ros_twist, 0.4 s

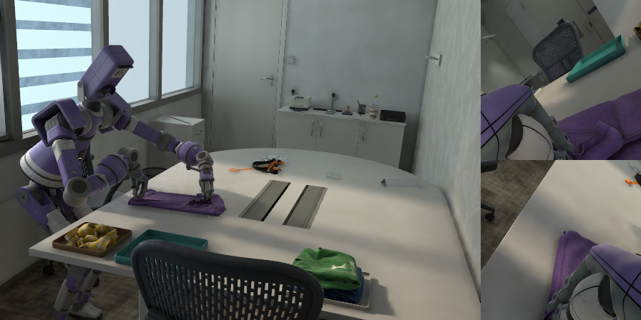R 327 -4 27, -4 -17 -98, 20 97 -17, 0, tips 13 45 125, 23 51 126, 3 47 125, -13 47 122. L 630 84 39, 19 -38 -90, -41 81 -43, 0, tips 14 -39 125, 21 -49 125, 4 -48 125, -12 -47 122. Base. Camera 1359 -1879 782, -27 93 -26, 95 29 6

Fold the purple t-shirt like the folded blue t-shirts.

right_twist: {linear: {x: 0.000, y: 0.000, z: 0.000}, angular: {x: 0.00, y: 0.00, z: 0.00}}
right_gripper: {position: 0.000}
right_thumb: {thumb_x: 0.000, thumb_y: 0.000, thumb_z: 0.000}
right_index: {index_x: 0.000, index_y: 0.000, index_z: 0.000}
right_middle: {middle_x: 0.000, middle_y: 0.000, middle_z: 0.000}
right_ring: {ring_x: 0.000, ring_y: 0.000, ring_z: 0.000}
left_twist: {linear: {x: 0.007, y: -0.076, z: 0.016}, angular: {x: 0.08, y: 0.04, z: 0.08}}
left_gripper: {position: 0.000}
left_thumb: {thumb_x: 0.000, thumb_y: 0.000, thumb_z: 0.000}
left_index: {index_x: 0.000, index_y: 0.000, index_z: 0.000}
left_middle: {middle_x: 0.000, middle_y: 0.000, middle_z: 0.000}
left_ring: {ring_x: 0.000, ring_y: 0.000, ring_z: 0.000}
cmd_vel: {linear: {x: 0.000, y: 0.000}, angular: {z: 0.000}}
